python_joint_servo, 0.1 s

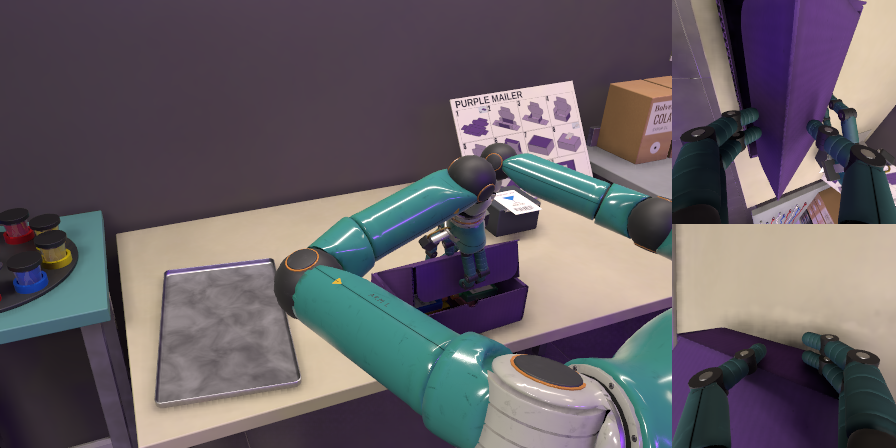R joints 100 32 -46 49 82 -81 111, 687 -33 63, 9 42 -90, 23 -89 -39, 39, tips 0 -29 146, 12 28 147, -12 28 147. L joints 104 48 -57 106 -109 86 80, 552 11 141, 36 -23 -90, 93 6 36, 51, tips 0 34 145, 12 -35 147, -12 -33 147. Torso joints 380. Base. Camera -204 536 713, 82 -31 -48, -36 -93 -1
right.servo_j([1.747, 0.554, -0.807, 0.856, 1.439, -1.411, 1.940])
right.gripper.move(0.039)
right.move_thumb(0.000, -0.029, 0.146)
right.move_index(0.012, 0.028, 0.147)
right.move_middle(-0.012, 0.028, 0.147)
left.servo_j([1.809, 0.832, -0.989, 1.855, -1.901, 1.500, 1.390])
left.gripper.move(0.051)
left.move_thumb(0.000, 0.034, 0.145)
left.move_index(0.012, -0.035, 0.147)
left.move_middle(-0.012, -0.033, 0.147)
torso.move(0.380)
base.move(0.000, 0.000, 0.000)

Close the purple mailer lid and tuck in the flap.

right.servo_j([1.748, 0.553, -0.807, 0.855, 1.439, -1.410, 1.941])
left.servo_j([1.771, 0.841, -1.010, 1.914, -1.982, 1.469, 1.430])
left.gripper.move(0.049)
left.move_index(0.012, -0.032, 0.147)
